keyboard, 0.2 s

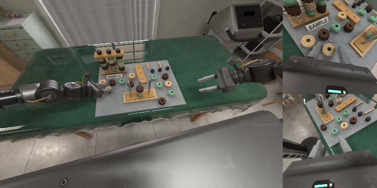R 306 423 322, -75 65 16, 20 0 98, 54. L -221 536 390, 48 64 59, 77 0 -63, 54. Camera 597, 0 84 54, 100 0 0

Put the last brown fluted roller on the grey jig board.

L> d6 r31 s5 e1
